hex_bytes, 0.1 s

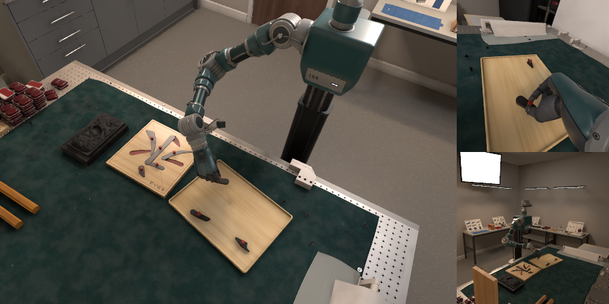R 26 930 612, 41 91 -3, 10 -7 -99, 1, tips 15 35 125, 16 58 126, 7 45 65, -10 43 57, -22 41 52. Base. Camera 1811, 5 78 62, 100 -7 0

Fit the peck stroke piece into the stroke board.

75A7BA7B07637E6961FEF800800800800800800800800800800800800800800800800800800
